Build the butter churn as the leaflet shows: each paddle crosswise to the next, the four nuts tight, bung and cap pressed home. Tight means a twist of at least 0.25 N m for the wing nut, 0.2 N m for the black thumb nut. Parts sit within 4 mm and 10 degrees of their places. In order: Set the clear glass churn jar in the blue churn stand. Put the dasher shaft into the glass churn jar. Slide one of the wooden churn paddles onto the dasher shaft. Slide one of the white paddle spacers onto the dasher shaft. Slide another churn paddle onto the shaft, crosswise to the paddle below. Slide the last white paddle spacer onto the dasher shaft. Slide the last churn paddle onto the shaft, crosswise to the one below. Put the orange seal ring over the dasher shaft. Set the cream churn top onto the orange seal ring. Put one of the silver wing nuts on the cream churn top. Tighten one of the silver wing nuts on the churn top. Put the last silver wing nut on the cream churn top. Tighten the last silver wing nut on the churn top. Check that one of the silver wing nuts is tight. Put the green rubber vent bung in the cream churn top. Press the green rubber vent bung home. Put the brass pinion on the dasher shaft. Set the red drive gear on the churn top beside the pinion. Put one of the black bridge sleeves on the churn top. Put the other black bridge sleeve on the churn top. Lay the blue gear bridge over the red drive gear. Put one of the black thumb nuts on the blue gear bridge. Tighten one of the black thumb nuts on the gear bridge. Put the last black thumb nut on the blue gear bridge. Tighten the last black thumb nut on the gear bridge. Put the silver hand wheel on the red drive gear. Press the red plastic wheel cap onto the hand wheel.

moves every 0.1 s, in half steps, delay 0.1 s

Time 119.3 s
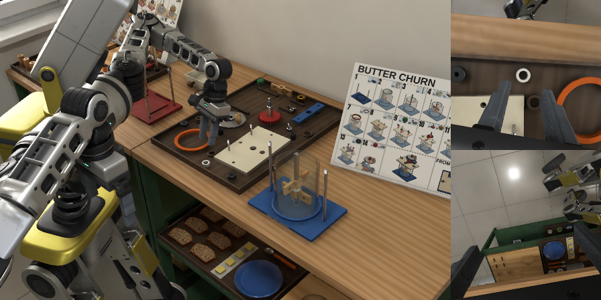C535 R437660437500600500429500570110e404633380 L471718573476596483442500582036e429651628

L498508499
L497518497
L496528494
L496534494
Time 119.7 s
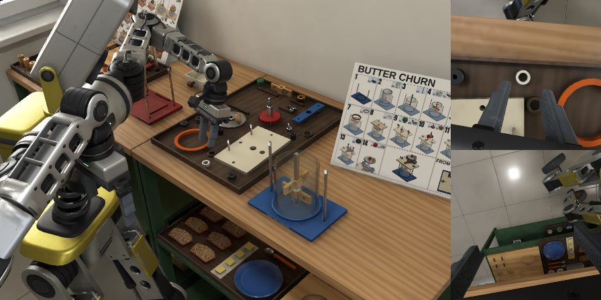C535 R437660437500600500429500570110e404633380 L471721573476596483442500582036e431651628

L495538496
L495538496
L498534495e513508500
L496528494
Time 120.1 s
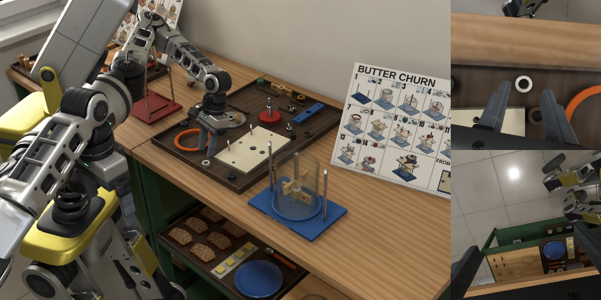C535 R437660437500600500429500570110e404633380 L469729572476596483442500582036e434651627

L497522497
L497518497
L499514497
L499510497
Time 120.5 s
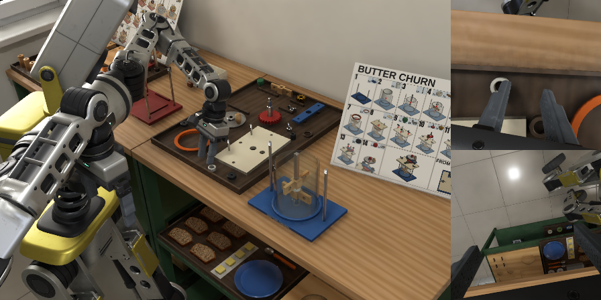C535 R437660437500600500429500570110e404633379 L469734571476596483442500582036e436652627

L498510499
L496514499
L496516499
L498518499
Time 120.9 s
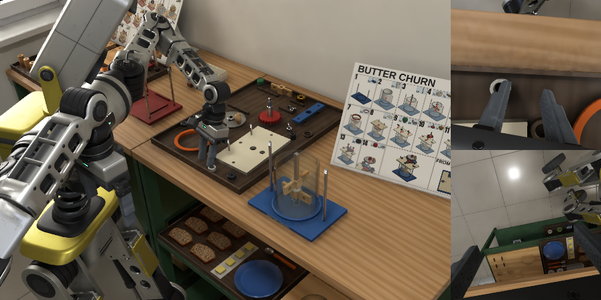C535 R436660437500600500429500570110e404633379 L469735571477596482442501582036e436652627

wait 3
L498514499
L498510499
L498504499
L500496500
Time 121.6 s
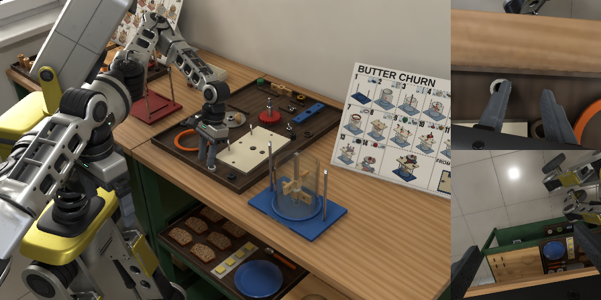C535 R437660437500600500429500570110e404633379 L469735571477596482442501582036e436652627

L502490501
L503486499
L505484498
L510484495
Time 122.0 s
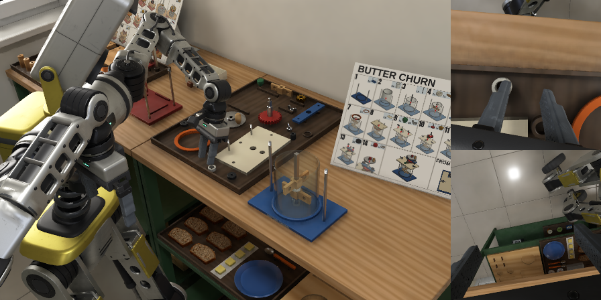C535 R437660437500600500429500570110e404633379 L469733570476596483442500582036e436652627

L512484491
L512486490
L515486488
L514486490
